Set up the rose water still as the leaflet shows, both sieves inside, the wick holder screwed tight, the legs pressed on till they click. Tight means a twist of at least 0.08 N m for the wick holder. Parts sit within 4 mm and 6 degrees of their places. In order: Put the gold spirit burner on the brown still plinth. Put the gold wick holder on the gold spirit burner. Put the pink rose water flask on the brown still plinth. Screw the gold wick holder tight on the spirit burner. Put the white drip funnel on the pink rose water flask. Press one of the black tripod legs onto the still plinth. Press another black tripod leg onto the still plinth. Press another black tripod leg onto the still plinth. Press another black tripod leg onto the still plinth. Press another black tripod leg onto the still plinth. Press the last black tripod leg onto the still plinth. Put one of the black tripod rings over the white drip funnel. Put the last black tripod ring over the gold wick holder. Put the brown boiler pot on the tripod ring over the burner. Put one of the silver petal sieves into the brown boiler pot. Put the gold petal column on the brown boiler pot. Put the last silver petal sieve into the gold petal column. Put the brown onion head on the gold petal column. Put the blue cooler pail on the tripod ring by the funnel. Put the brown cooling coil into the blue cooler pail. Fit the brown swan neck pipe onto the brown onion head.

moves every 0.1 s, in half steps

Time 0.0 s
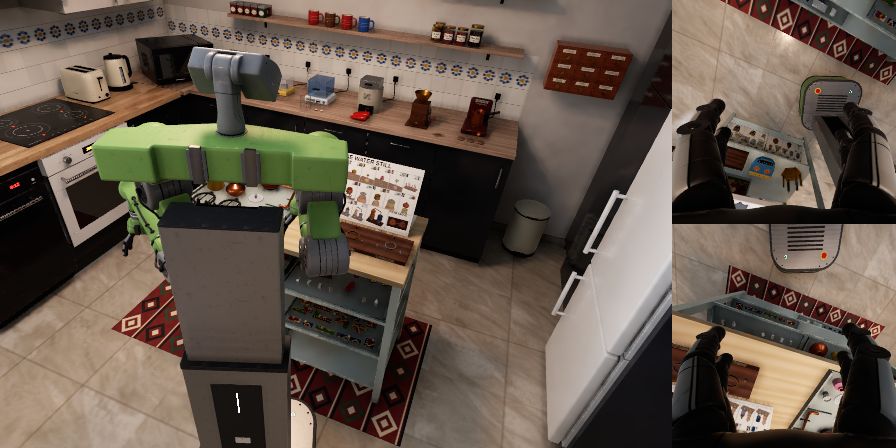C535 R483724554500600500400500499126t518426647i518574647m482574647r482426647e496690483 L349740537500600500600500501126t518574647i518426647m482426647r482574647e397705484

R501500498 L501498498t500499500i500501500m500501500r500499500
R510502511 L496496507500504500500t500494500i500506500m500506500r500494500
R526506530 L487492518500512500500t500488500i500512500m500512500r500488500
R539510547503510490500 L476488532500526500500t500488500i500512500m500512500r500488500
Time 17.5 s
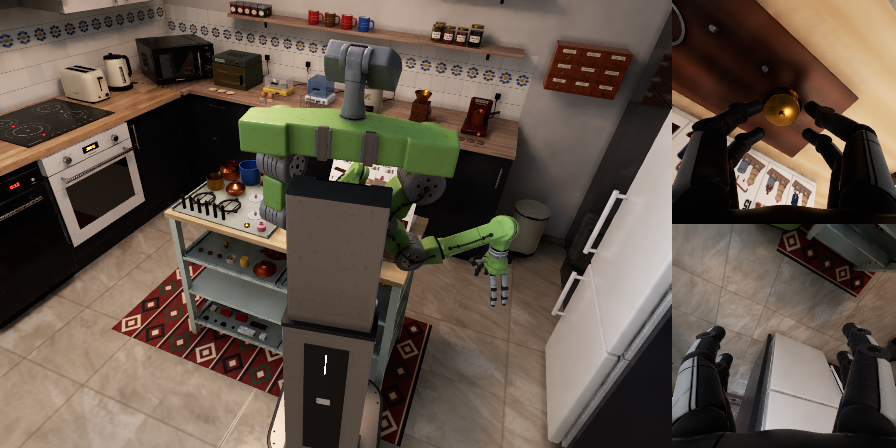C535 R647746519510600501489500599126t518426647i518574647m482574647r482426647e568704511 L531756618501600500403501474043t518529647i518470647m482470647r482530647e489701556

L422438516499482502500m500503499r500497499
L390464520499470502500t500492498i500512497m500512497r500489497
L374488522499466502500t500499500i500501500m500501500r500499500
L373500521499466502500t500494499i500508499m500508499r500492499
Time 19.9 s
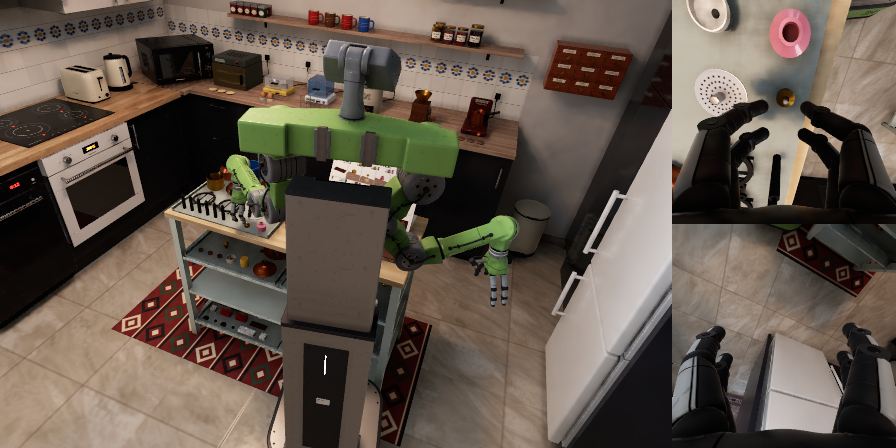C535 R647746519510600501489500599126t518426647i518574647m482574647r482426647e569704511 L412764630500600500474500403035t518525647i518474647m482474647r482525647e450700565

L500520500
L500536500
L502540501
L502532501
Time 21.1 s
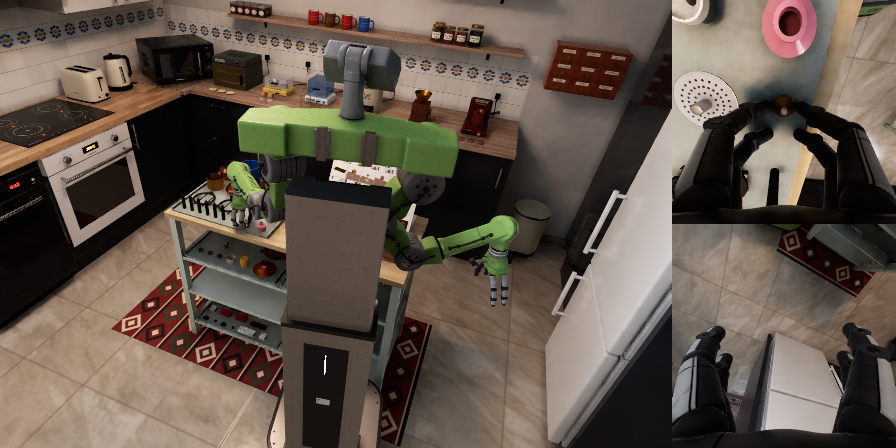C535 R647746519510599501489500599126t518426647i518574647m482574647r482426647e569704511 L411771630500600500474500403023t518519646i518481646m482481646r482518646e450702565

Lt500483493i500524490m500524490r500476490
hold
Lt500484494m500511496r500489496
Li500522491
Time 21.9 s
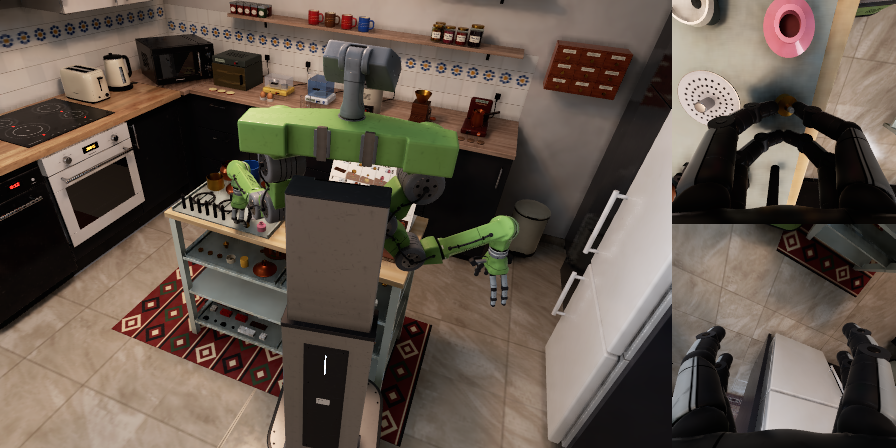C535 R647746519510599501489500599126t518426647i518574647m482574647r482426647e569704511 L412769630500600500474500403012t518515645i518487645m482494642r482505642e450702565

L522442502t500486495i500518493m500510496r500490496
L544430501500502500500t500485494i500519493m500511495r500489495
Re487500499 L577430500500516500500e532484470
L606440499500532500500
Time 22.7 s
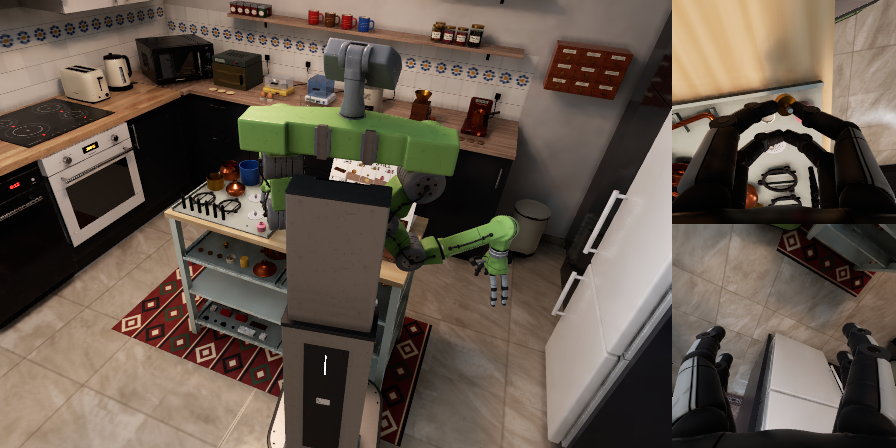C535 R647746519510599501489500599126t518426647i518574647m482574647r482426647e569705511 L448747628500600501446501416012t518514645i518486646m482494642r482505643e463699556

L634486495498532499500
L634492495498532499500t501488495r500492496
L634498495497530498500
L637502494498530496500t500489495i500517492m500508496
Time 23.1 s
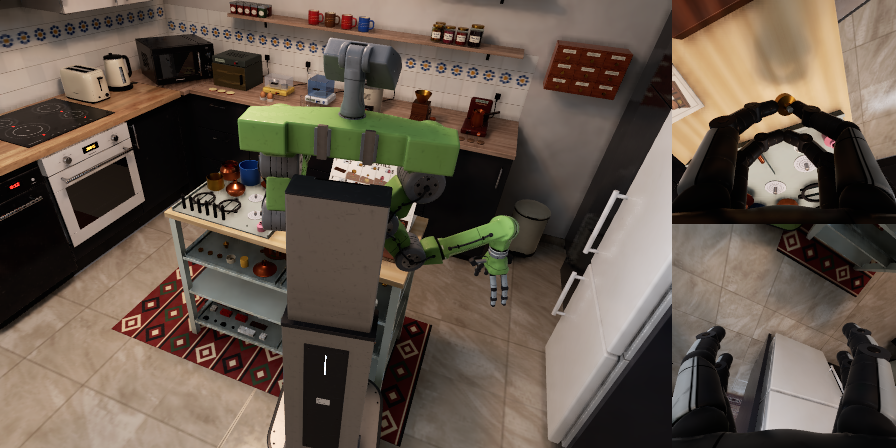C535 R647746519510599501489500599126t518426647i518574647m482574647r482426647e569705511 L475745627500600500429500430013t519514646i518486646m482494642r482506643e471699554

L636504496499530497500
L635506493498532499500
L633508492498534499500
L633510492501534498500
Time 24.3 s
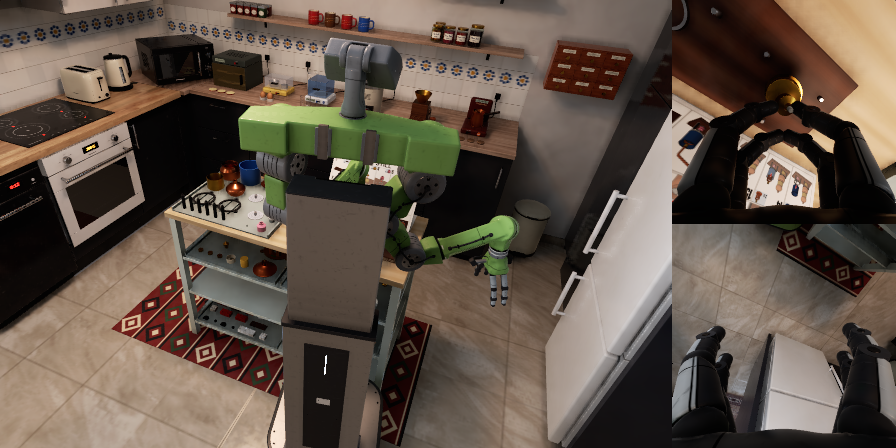C535 R647746519510599501489500599126t518426647i518574647m482574647r482426647e568705511 L531756622500600500404500474013t518514646i518486646m482494643r482506643e491701560

Lt500490496i500514494m500506498
L502504504t501491496i500513494m500505498r500495498
Li500513495m500504498r500496498
Lt500492496i500512495m500504498r500497498
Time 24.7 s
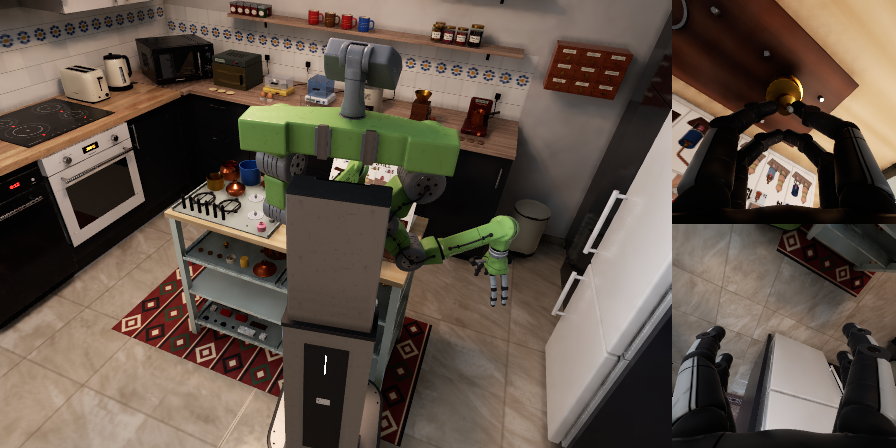C535 R647746519510599501489500599126t518426647i518574647m482574647r482426647e569705511 L531756622500600500404500474013t519515646i518486646m482494643r482506643e491701560

hold
L503506502r500496498
Lt500489496i500515494m500507497r500493497e493488489
Lt500487495i500518492m500509496r500491496
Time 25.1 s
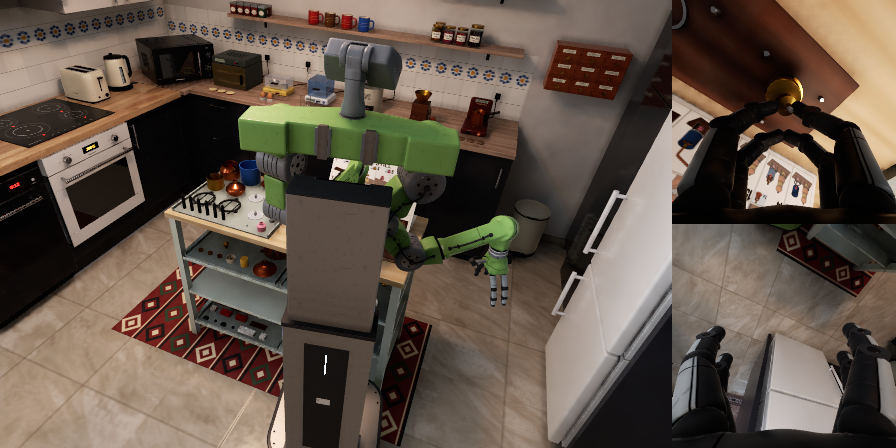C535 R647746519510599501489500599126t518426647i518574647m482574647r482426647e569705511 L531756622500600500404500474013t518515646i518486646m482494643r482506643e491701560

Lr500490496
Lt500486495i500519492m500510496r500489496
L504504505t500488495i500518492m500509496r500491496
L504504505497500501500
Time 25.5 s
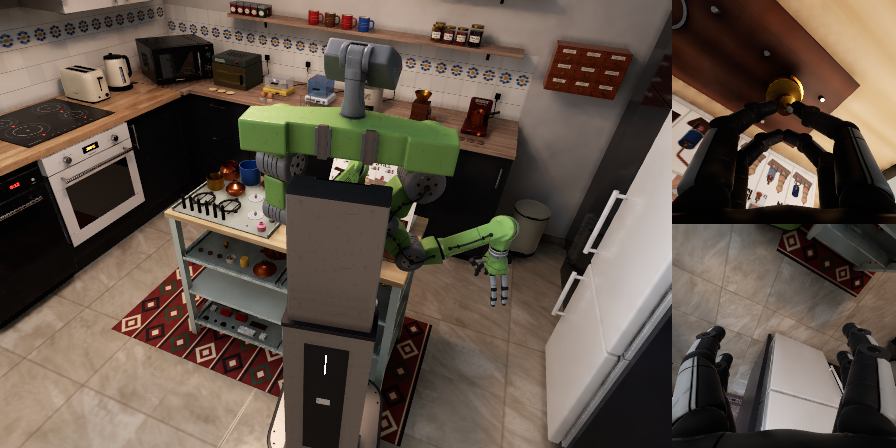C535 R647746519510599501489500599126t518426647i518574647m482574647r482426647e569705511 L531756622500600500404500474012t518514646i518486646m482494643r482505643e491700560

L502504504496500500500t500490496i500515494m500506497r500494497
L502504504497500498500t500491496i500513495m500505498r500496498
L503504502497500498500t500492497i500512496m500503499r500497499
L505504503497500498500i500511496r500497499
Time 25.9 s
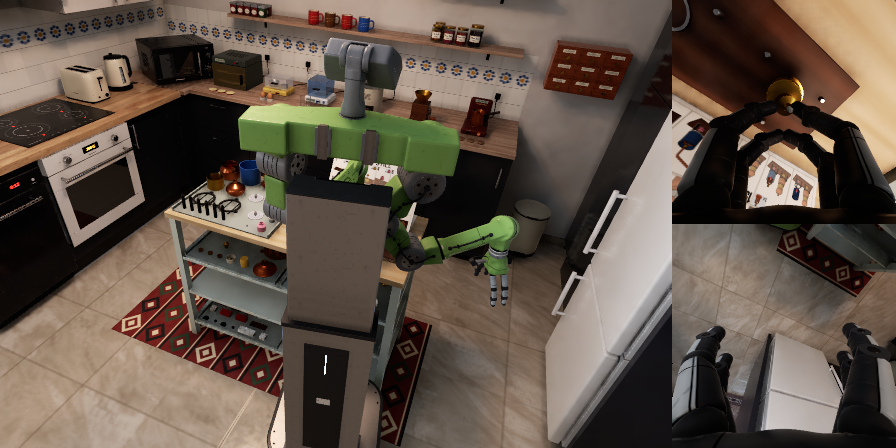C535 R647746519510599501489500599126t518426647i518574647m482574647r482426647e569705511 L531756622501600497404501473013t518514646i518485646m482494643r482506643e491700561

L504504505497500498500t500493497m500502499r500497499
L504504505497500498500i500511496r500498499
L502504504497500498500i500510496m500502499
L502504504495500497500m500502499
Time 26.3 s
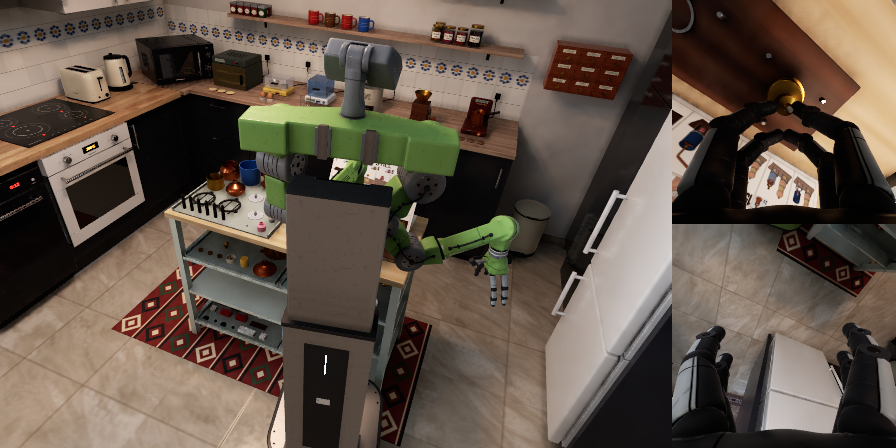C535 R647746519510599501489500599126t518426647i518574647m482574647r482426647e569705511 L531757622503600495404502474013t518514646i518485646m482493643r482507644e491699562

hold
L503504502496500500500
L503504502496500500500
L504504505497500498500i500511496m500503499r500497499
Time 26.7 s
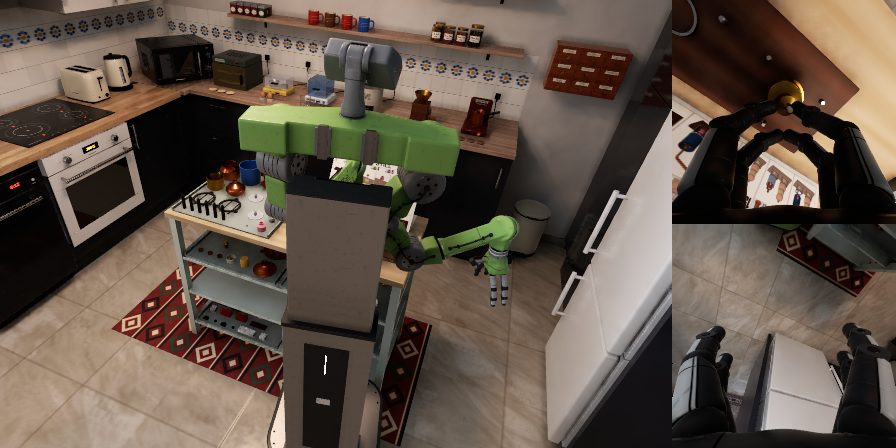C535 R647746519510599501489500599126t518426647i518574647m482574647r482426647e569705511 L531756622504600492404502473013t518514646i518485646m482493643r482506644e491699563

L504504505497500498500
L505504503497500498500
L503504502497500498500
L502506504497500498500
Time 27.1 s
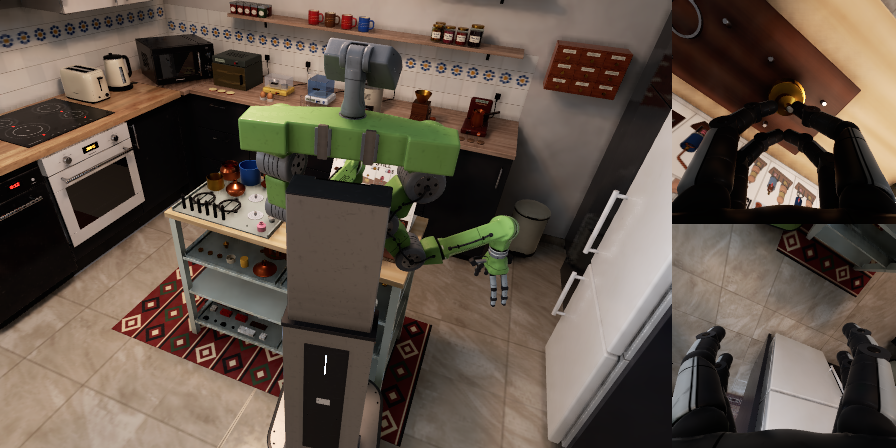C535 R647746519510599501489500599126t518426647i518574647m482574647r482426647e569705511 L531756622506599490404503473013t518514646i518485646m482493644r482506644e491698564

L502504504497500498500
L504504505496500500500
L504504505496500500500
L504504505497500498500
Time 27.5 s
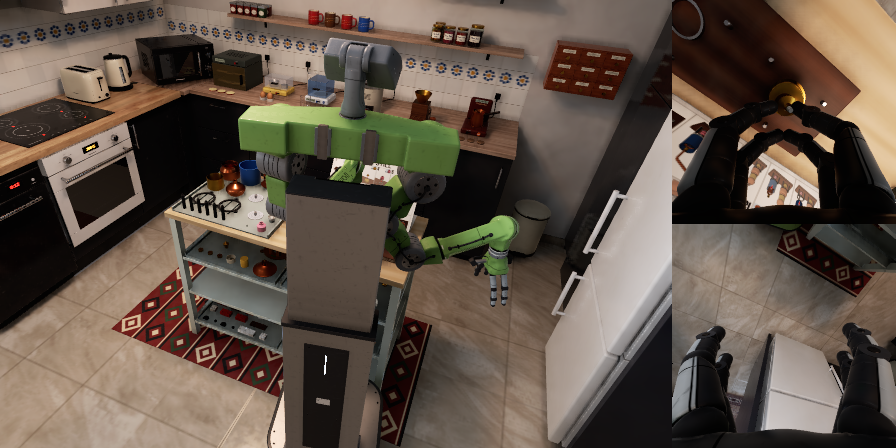C535 R647746519510599501489500599126t518426647i518574647m482574647r482426647e569705511 L531757622507599487404503473013t518514646i518485646m482493644r482506644e492698566

L503504502495500497500
L503504502
L504504505497500498500
L504504505497500498500
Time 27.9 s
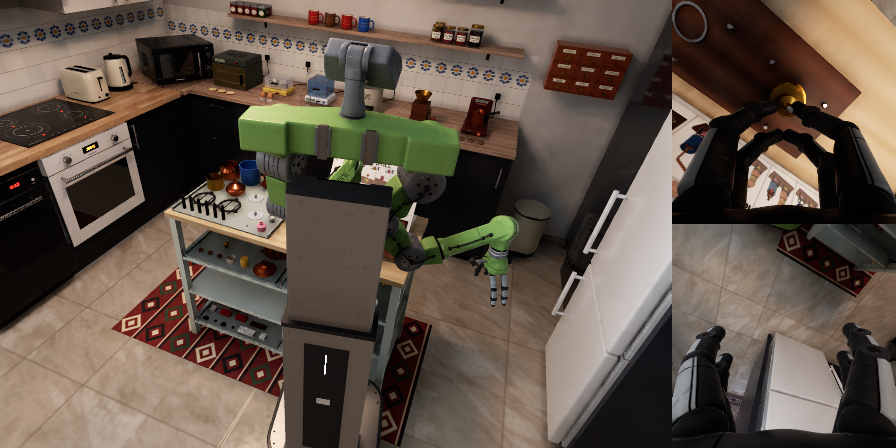C535 R647746519510599501489500599126t518426647i518574647m482574647r482426647e569705511 L532756622509598484404505473013t518514646i518485646m482493644r482506644e491697566

L504504505497500498500
L502506504497500498500
L502506504497500498500
L503504502497500498500
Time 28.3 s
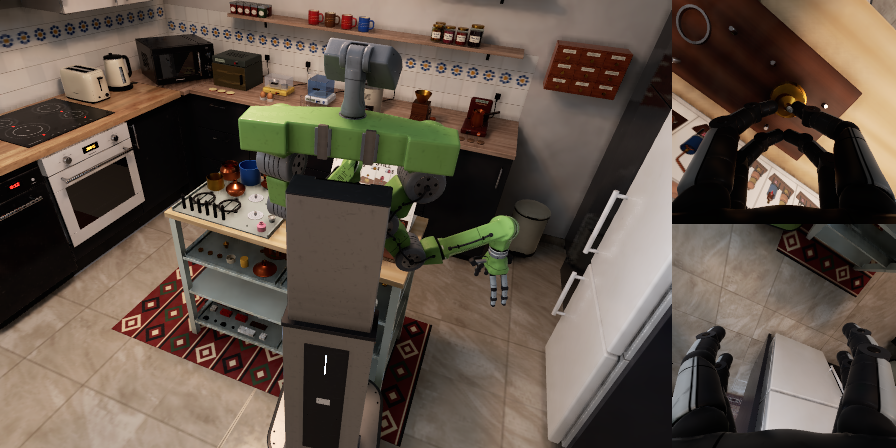C535 R647746519510599501489500599126t518426647i518574647m482574647r482426647e569705511 L532757622511598482404505473013t518514646i518485646m482493644r482506644e491697568

L505504503497500498500
L504504505496500500500
L502506504496500500500
L504504505497500498500
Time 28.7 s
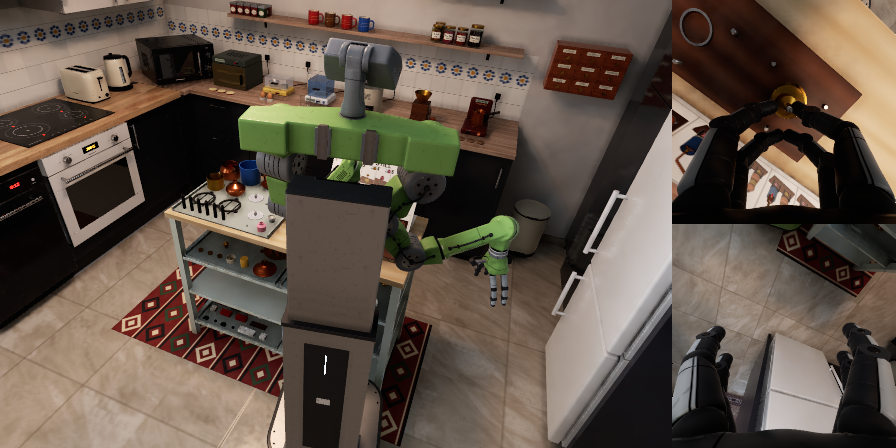C535 R647746519510599501489500599126t518426647i518574647m482574647r482426647e569705511 L532757622511597479404506473013t518514646i518485646m482493644r482506644e491696569

L503506502497500498500
L504510505
L503514502
L503514502
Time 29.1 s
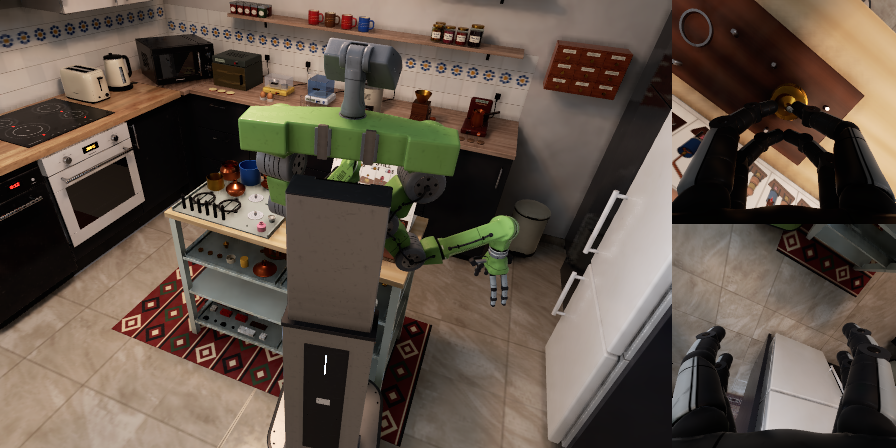C535 R647746519510599501489500599126t518426647i518574647m482574647r482426647e569705511 L532758622512597478404506473013t518514646i518485646m482493644r482506644e491696570

L504516505
L504516505
L502518504
L503504502t500491497i500514494m500505497r500495497
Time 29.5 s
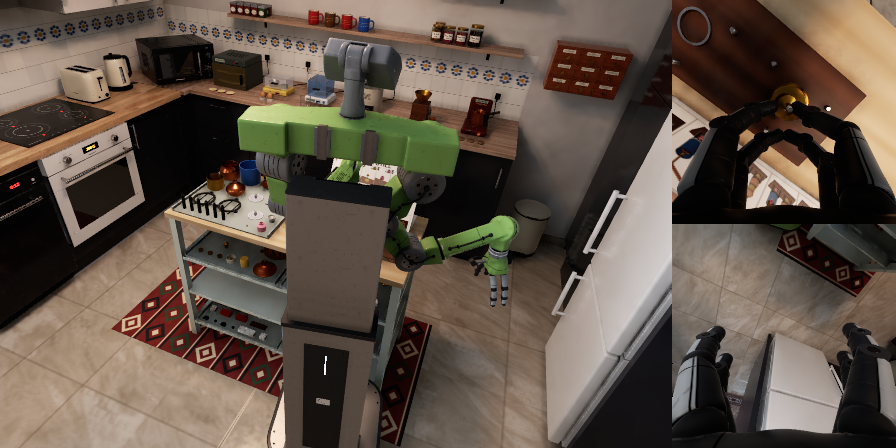C535 R647746519510599501489500599126t518426647i518574647m482574647r482426647e569705511 L532759622512597478404506473013t518514645i518485646m482493644r482506644e492697570

Lt500492498
hold
Lt500491497m500505498r500495498
L502506504
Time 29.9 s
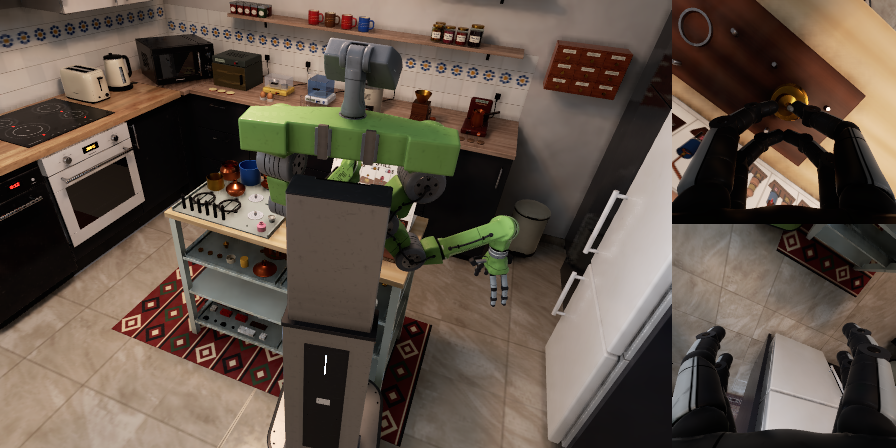C535 R647746519510599501489500599126t518426647i518574647m482574647r482426647e569705511 L532758622512597478404506473013t518515646i518486646m482494643r482506643e492697570

hold
L502508504t500487495i500519492m500510496r500490496
L503514502t500486494i500520491m500511495r500489495
L506518501501512498500t500485494i500521490m500512494r500488494
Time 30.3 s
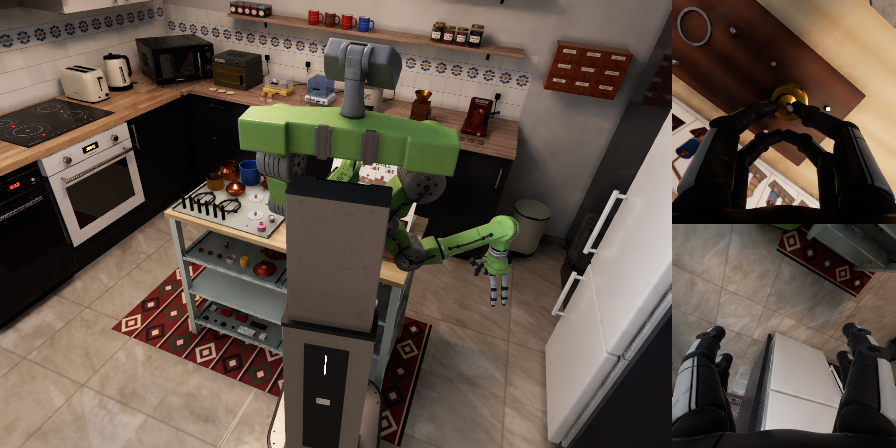C535 R647746519510599501489500599126t518426647i518574647m482574647r482426647e569705511 L532758622512597478404506473012t519514646i518486646m482494643r482505643e492697570

L509516501504536493500i500522489m500513493r500487493
L512514500507562485500t500485494i500524489m500514493r500486493
L517514499510586480500t500484493i500525488m500515492r500485492
L518512497514600478500
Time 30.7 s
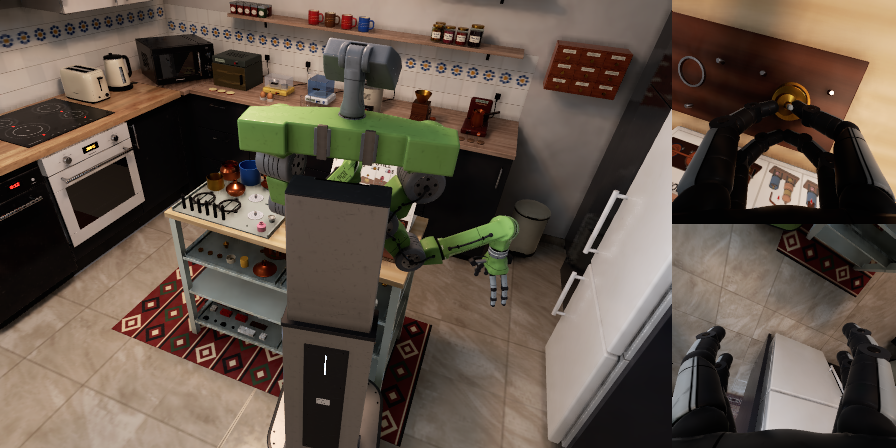C535 R647746519510599501489500599126t518426647i518574647m482574647r482426647e569705511 L534758622512597477404517521012t519514646i518486646m482494643r482505643e492695570

L518512494515606476500t499483492i500526487m500517491r500484491
L515512490513606475500t499482491i500527486r500483490
L513512489513606475500
L512512488513606475500i500528486m500518490r500482490
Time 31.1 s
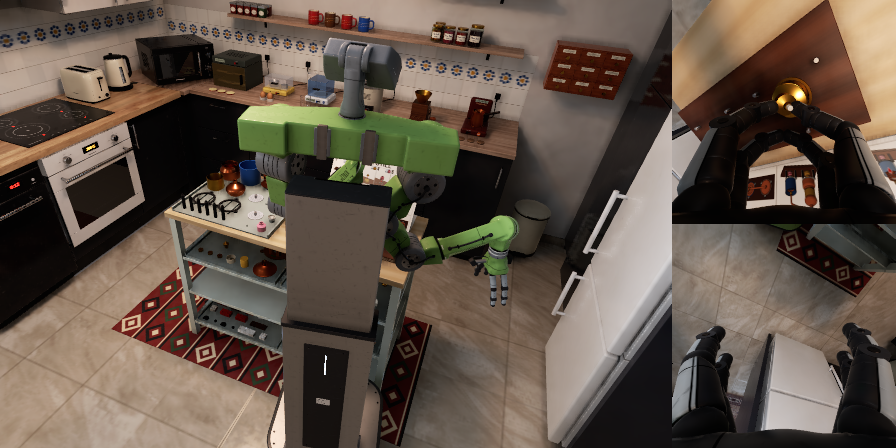C535 R647746519510599501489500599126t518426647i518574647m482574647r482426647e569705511 L536758620512597478448525582012t519513645i518486646m482495643r482505643e493694569

L508512486513606475500t499481491i500530484m500520489r500480489
Re489500498 L505512484513606475500t500480491i500531483m500521488r500479488e486498468
L502512485513606475500
L500510484511606474500
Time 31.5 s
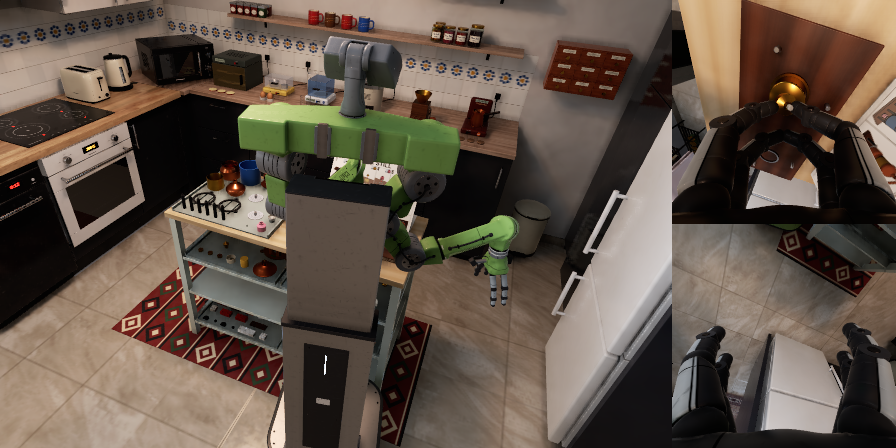C535 R647746519510600501489500599126t518426647i518574647m482574647r482426647e569705511 L536758617512597478522519596011t519514645i518487645m482495643r482505643e493692567

L497510486511606474500
L493508489513606475500i501529484m500520488r500480488
L491508492513606475500
L489510495512606477500t500481491i501529485m500519489r500481489
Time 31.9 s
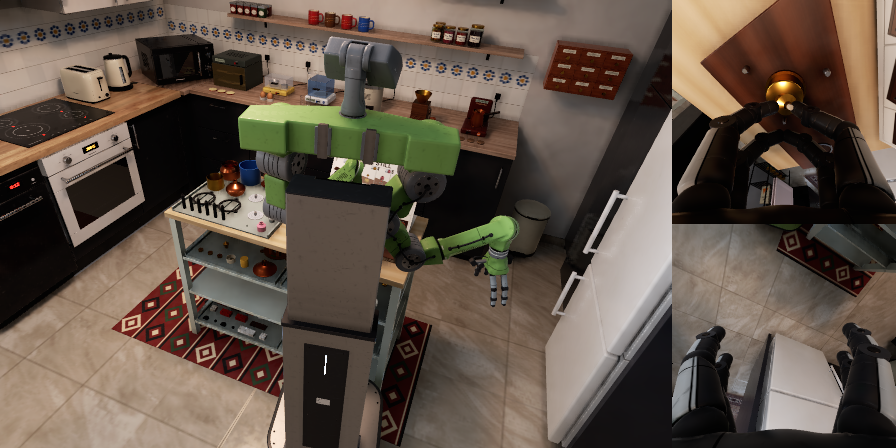C535 R647746519510599501489500599126t518426647i518574647m482574647r482426647e569705511 L534757615513597478584501555011t519513646i518486646m482495643r482505643e491691564

L488512500512606477500
L489512503512606477500i501528486m500518490r500482490
L488512504512606477500
L489514507513606475500
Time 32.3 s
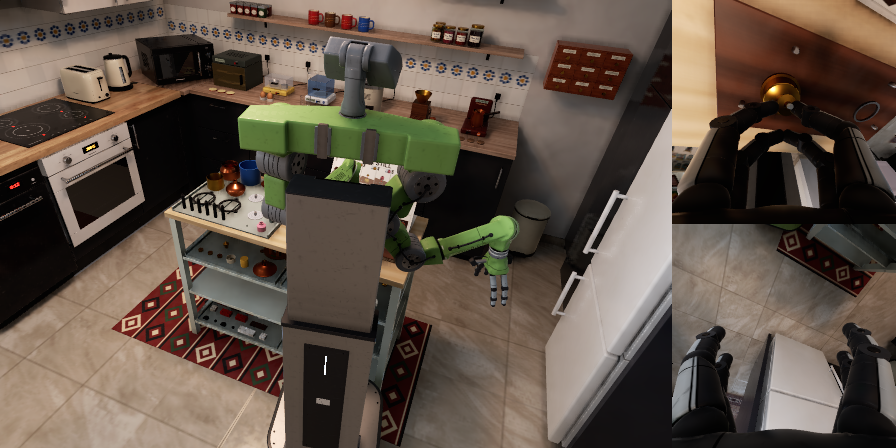C535 R647746519510599501489500599126t518426647i518574647m482574647r482426647e569705511 L531758615512597478597484483011t519514646i518486646m482495643r482505643e490690563

L489514510513606475500
L491514511511598478500t500482492i501527486
L494514510510582483500
L498512508507558488500
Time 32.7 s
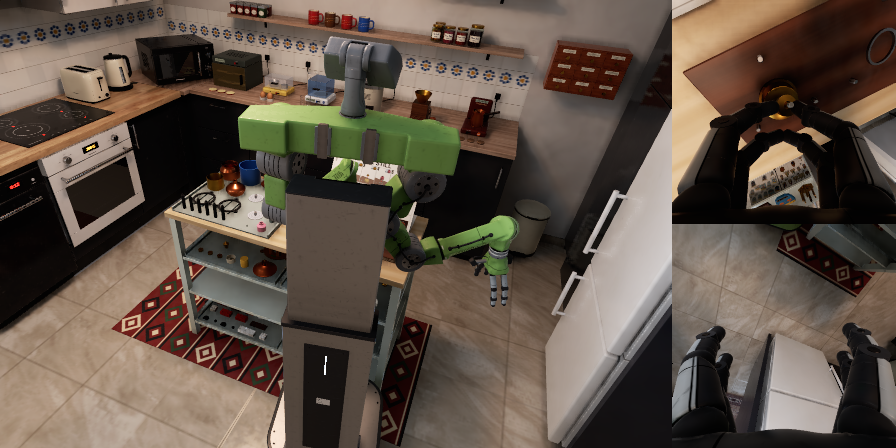C535 R647746519510599501489500599126t518426647i518574647m482574647r482426647e569705511 L529759617513597479564475428011t519514646i518487646m482495643r482505643e489688564

L500512504503530495500
Lt499482492i501526487m500517491r500483491
L499510502499502502500i501526487
Li501526487
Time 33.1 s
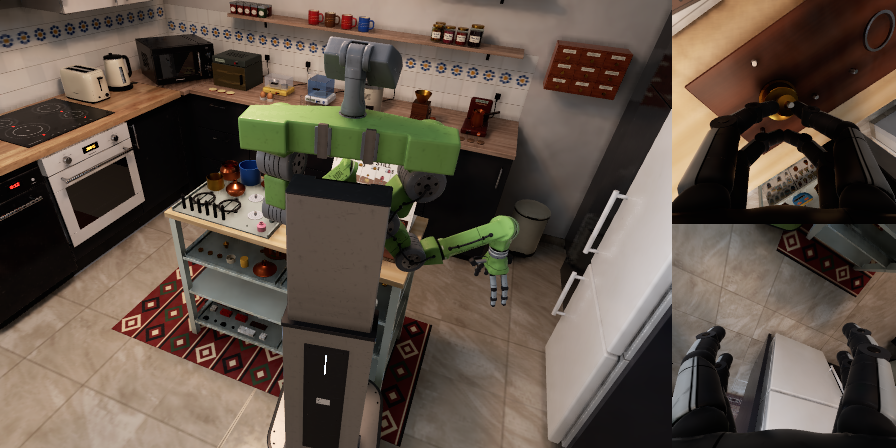C535 R647746519510599501489500599126t518426647i518574647m482574647r482426647e569705511 L529759617513597478558475422011t518514646i518487646m482495643r482505643e489687565

Li501525487
L501510503i501525487m500516491r500484491
L501508503i501525487
Lt500490496i501514494m500509496r500491496
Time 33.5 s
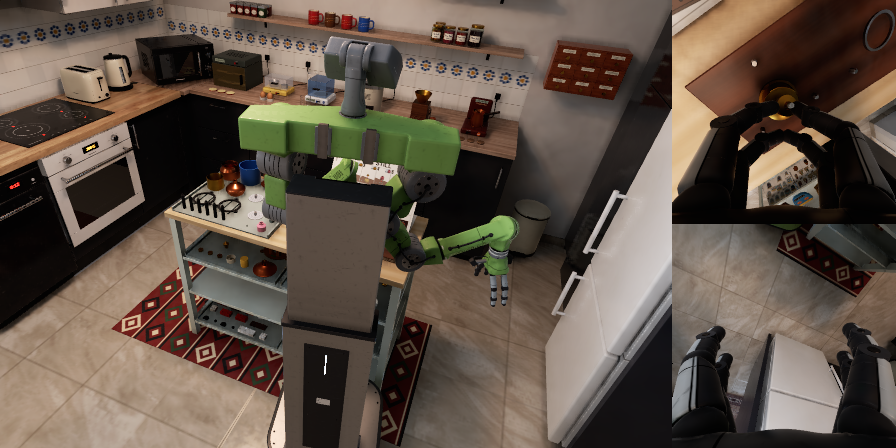C535 R647746519510599501489500599126t518426647i518574647m482574647r482426647e569705511 L529758617513597478558475422011t518514646i518487646m482495643r482505643e489687565

L501506503t500499500i500502500m500501500r500499500
Lt500501500i500499500m500499500r500501500
L501508503t500501500i500498500m500499500r500501500
Lt500501499i500498499m500498499r500502499
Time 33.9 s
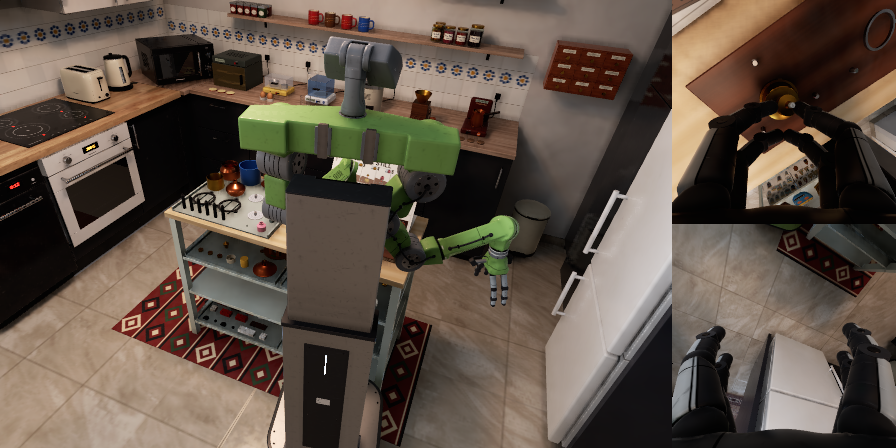C535 R647746519510599501489500599126t518426647i518574647m482574647r482426647e569705511 L529758617513597478558475422016t518517646i518485646m482493644r482507644e489687565

Lt500502500i500497500m500498500r500502500
Lt500507500i500492500m500489501r500511501
Lt500509501i500493501m500487503r500513503
Lt500508500i500494501m500488503r500512503
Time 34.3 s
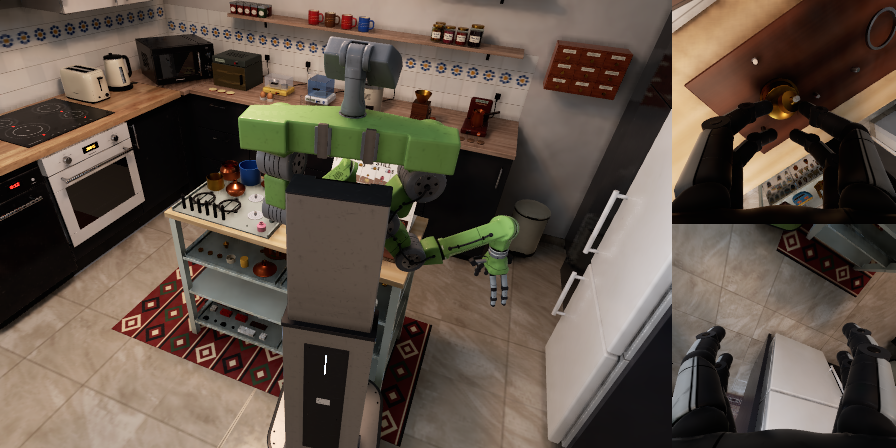C535 R647746519510599501489500599126t518426647i518574647m482574647r482426647e569705511 L529759617512597478558475423030t518524647i518479646m482483645r482517645e489687565

Lt500502500m500492502r500508502
L505504503498488503500t500498500
L507502500495462509500
L512500496491430515500
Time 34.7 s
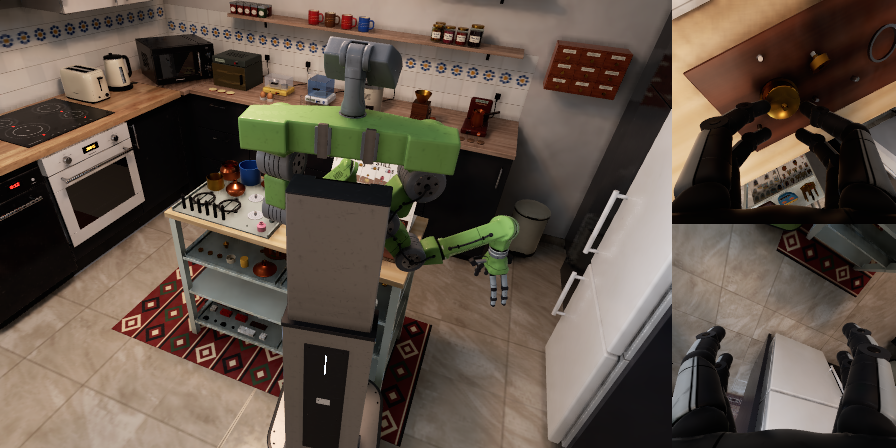C535 R647746519510599501489500599126t518426647i518574647m482574647r482426647e569705511 L529759616512597478572476435031t518524647i518477647m482477646r482522646e489688565

Re489500498 L516500493486404522500r500501500e495502481
L519502495486390527500e499504483
L521502501486384527500e499508486
Re488496497 L521504504486382527500
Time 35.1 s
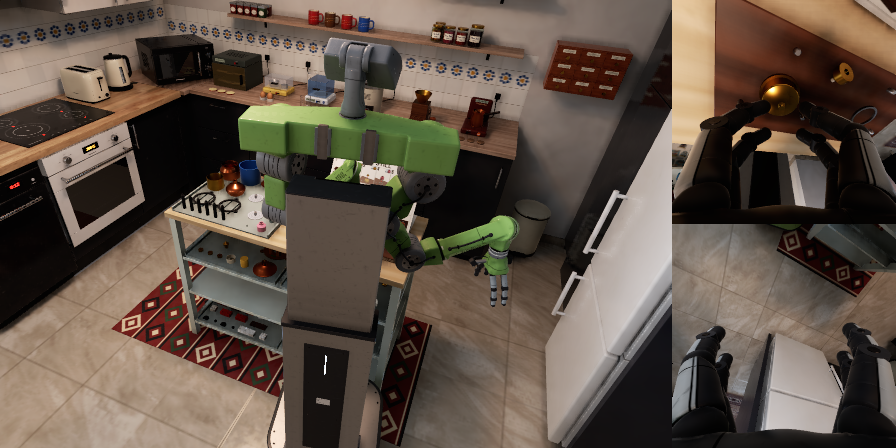C535 R647746519510599501489500599126t518426647i518574647m482574647r482426647e569706511 L533758615512597478599489508031t518524647i518477647m482477646r482523646e490689564

L523500509484382526500
L521502512483382527500
L518506516483382527500
L515508518485382528500
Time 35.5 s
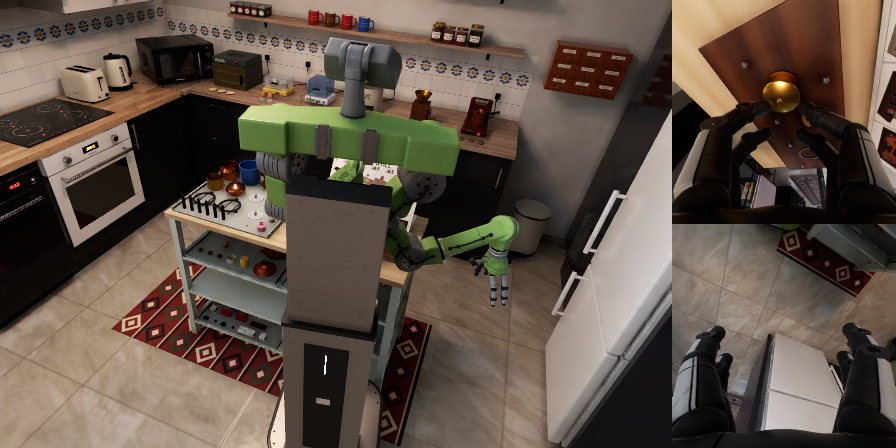C535 R647746519510599501489500599126t518426647i518574647m482574647r482426647e569705511 L536758617512597477560511579031t518524647i518477647m482477646r482523646e492691566

L512508519486382527500
L508506521486382527500
L504508521486382527500
L501508522485382528500
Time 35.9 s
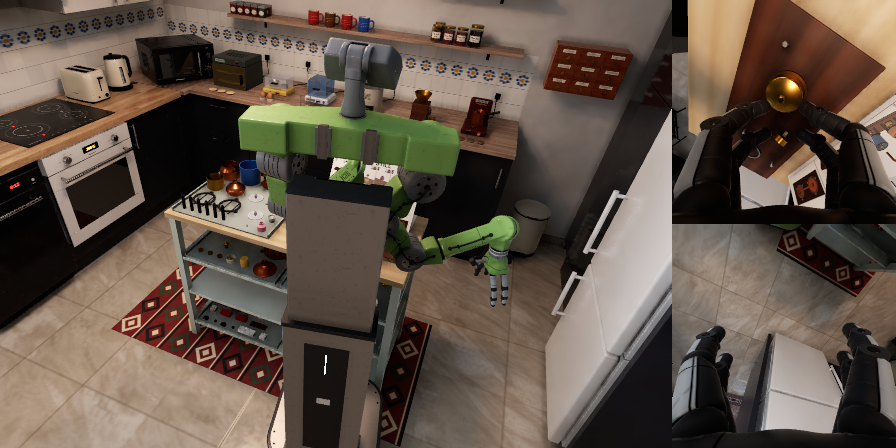C535 R647746519510599501489500599126t518426647i518574647m482574647r482426647e569705511 L537759620512597478478524595031t518524647i518477647m482477646r482523646e493693569

L497510520483382527500
L493508519484384526500
L488510516486382527500
L487508513485382528500
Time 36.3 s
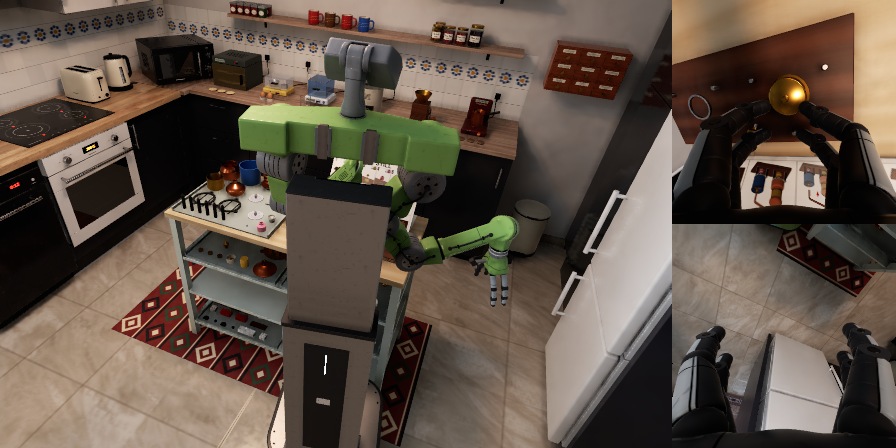C535 R647746519510599501489500599126t518426647i518574647m482574647r482426647e569705511 L534760623512597478412521543031t518524647i518477647m482477646r482523646e493695571

L486508508485382528500
L485508505486382527500e483516482
L486508501484384526500e483516478
L486506496484382526500e481518477
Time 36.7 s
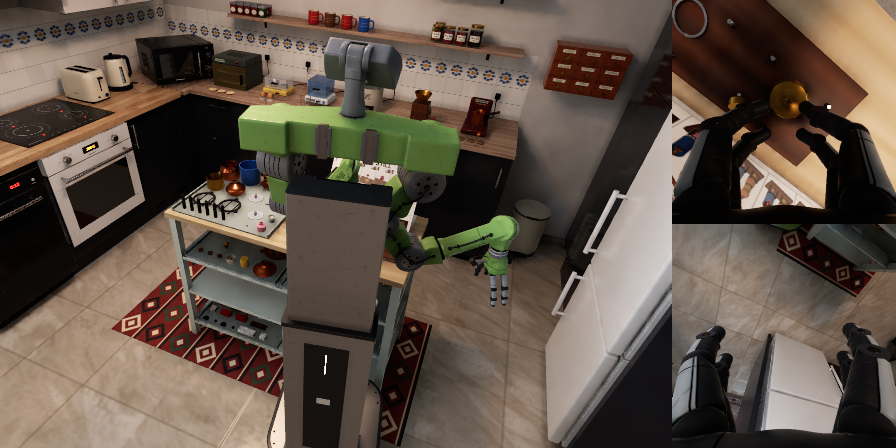C535 R647746519510599501489500599126t518426647i518574647m482574647r482426647e569705511 L531760623513597478408503461031t518524647i518477647m482477646r482523646e491697571

L488504493483382527500
L490502489485382528500
L493502489485384528500
L496502488485392524500
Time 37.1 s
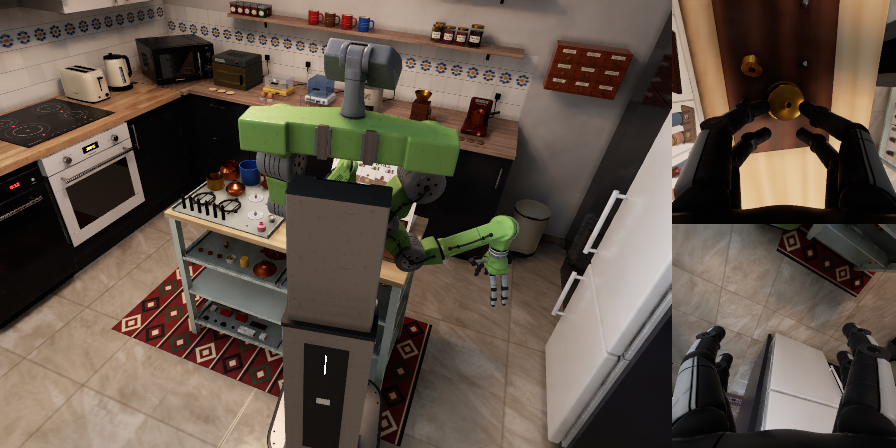C535 R647746519510599501489500599126t518426647i518574647m482574647r482426647e569705511 L528760621512597478469483407031t518524647i518477647m482477646r482523646e489701567

L499504490488408521500
L503502495491436515500t500495500i500505500m500504500r500495500
L504504498495468509500t500489500i500511500m500510500r500490500
Lt500496499i500505499m500505499r500495499
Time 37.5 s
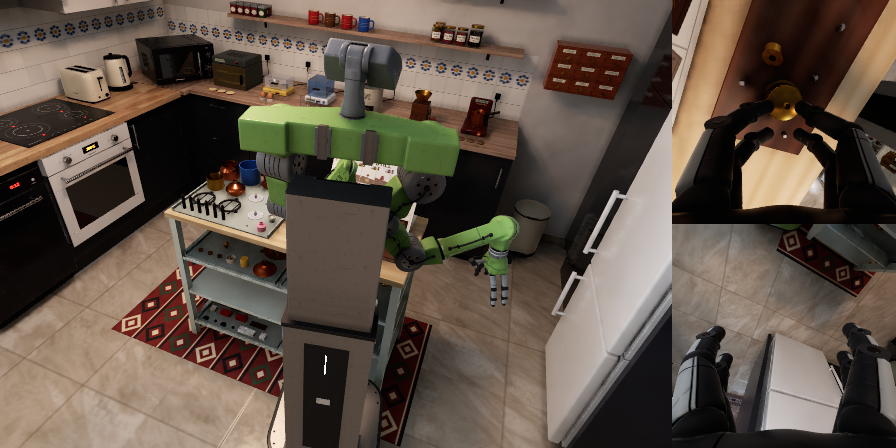C535 R647746519510599501489500599126t518426647i518574647m482574647r482426647e569705511 L528759619512597478508477403018t518517647i518483647m482482646r482518647e489703566

Lt500487495i500519493m500519493r500481493
Lt500497500i500503500m500502500r500497500
Li500502501m500501501r500499501
Lt500504502m500496503r500504503
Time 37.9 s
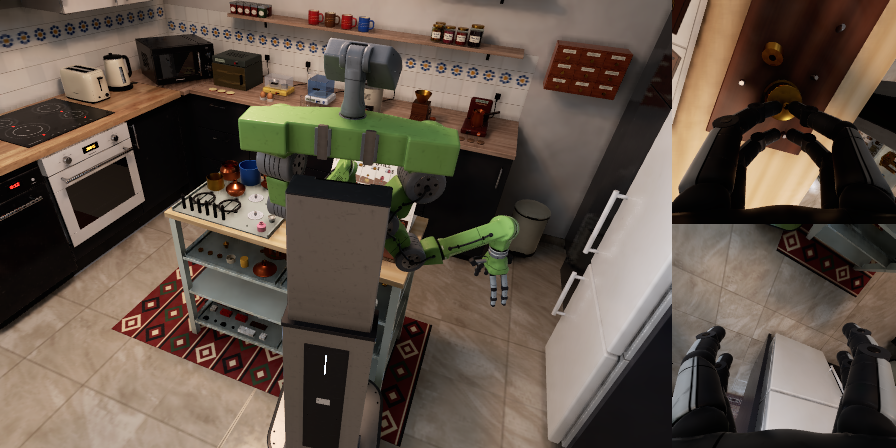C535 R647746519510599501489500599126t518426647i518574647m482574647r482426647e569705511 L528759619512597478508477403008t518512646i518489646m482488645r482512646e489703566

Lt500490495i500516493m500516493r500485493
L505506503t500499500i500499501m500499501r500500501
L506514501t500496499i500505498m500504498r500495498
L504516500t500496499i500506498m500505498r500494498
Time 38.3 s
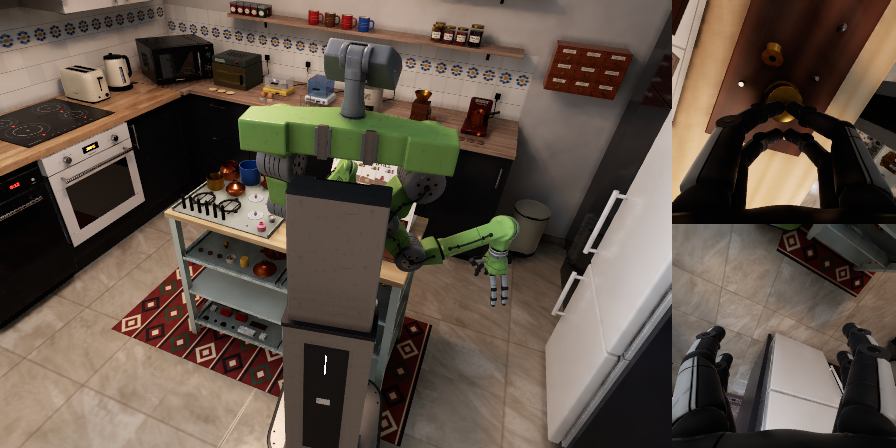C535 R647746519510599501489500599126t518426647i518574647m482574647r482426647e569705511 L528761619512597478508477403000t518509645i518493645m482492644r482507644e489703566

Lt500502502i500495502m500497502r500504502
hold
hold
Lt500503501
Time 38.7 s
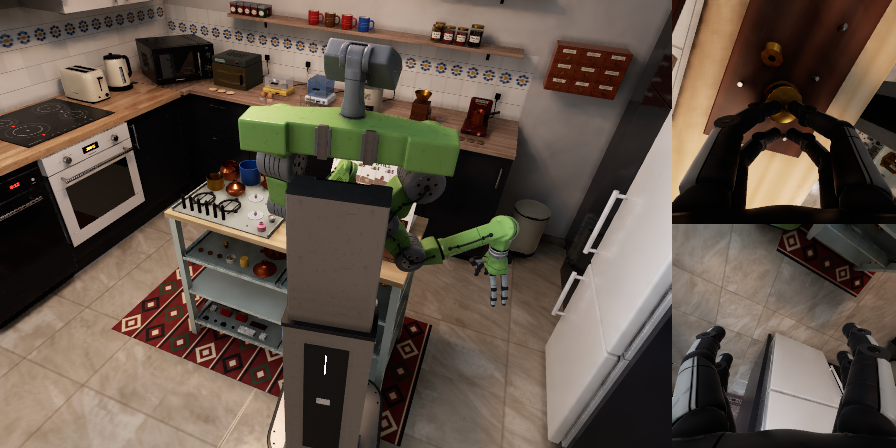C535 R647746519510599501489500599126t518426647i518574647m482574647r482426647e569705511 L528761619512597478508477403006t518511647i518489647m482489646r482511646e489703565

L504508505501512498500
L505512508505536491500m500499500
L504514512508564486500
L506516513510588480500
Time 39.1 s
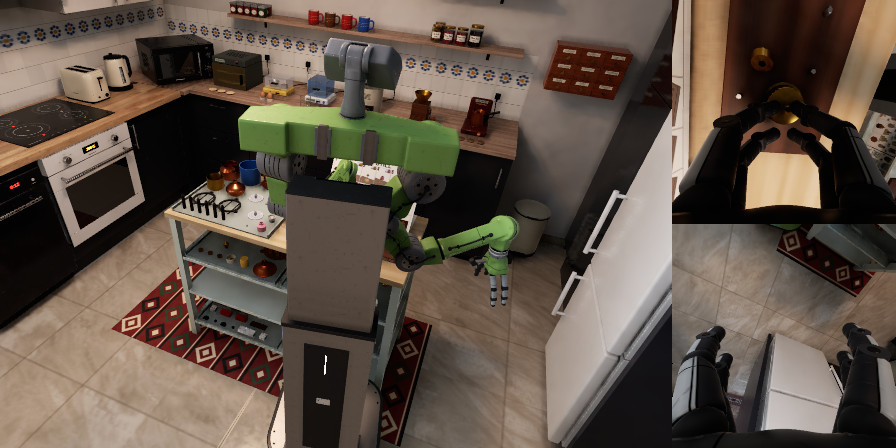C535 R647746519510599501489500599126t518426647i518574647m482574647r482426647e569705511 L529762620512597478475482405009t519514647i518489646m482488646r482512647e489703566

L510518515512604477500
L511516516515610476500t500498499
L514514516515610476500i500498501
L518512513515610476500t500495498
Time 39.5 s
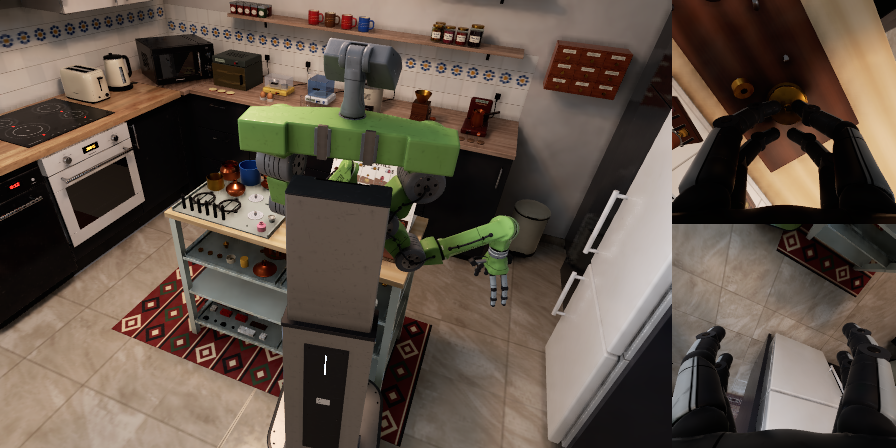C535 R647746519510599501489500599126t518426647i518574647m482574647r482426647e569705511 L531762622513597477414499449011t520515647i518488646m482488646r482512647e491700569

Re489500498 L520512510515610476500i500498501e503488495
L522512511516610474500t498495499i500499500
L522512506516610474500t498495499i500501500
L524512503516610474500i500501500
